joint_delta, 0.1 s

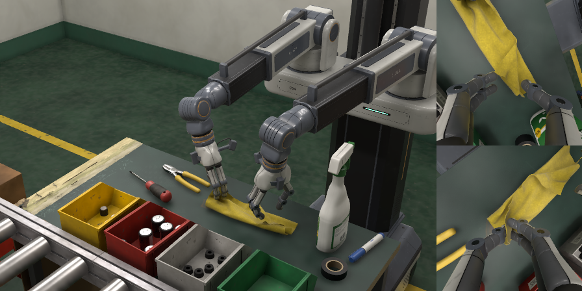R joints 2 84 161 18 -85 -59, 629 -119 46, 0 31 -95, 57 78 26, 0, tips 0 -5 146, 12 4 148, -12 5 147. L joints -9 87 204 8 -93 -22, 636 46 67, -12 -12 -99, -86 51 5, 39, tips 0 29 146, 12 -28 147, -12 -28 147. Torso joints 571. Camera 1744 676 990, -70 -50 -50, -58 82 0

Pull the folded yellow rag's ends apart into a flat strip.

R499500500499499501500t500512494i500489495m500493497 L488485509505500547499t500500500i500500500m500500500
